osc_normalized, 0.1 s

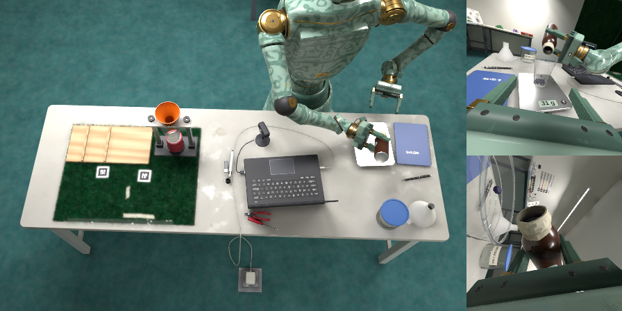R 549 155 177, 70 70 16, -41 21 89, 53. L 337 248 100, 89 -44 -9, -44 -90 0, 104. Base. Camera 1234 -589 1801, -42 7 -91, 17 99 0

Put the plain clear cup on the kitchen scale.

[0.017, -0.011, -0.020, 0.038, 0.081, -0.002, 0.22, 0.000, 0.000, 0.000, 0.000, 0.000, 0.000, -0.89, 0.000, 0.000, 0.000]
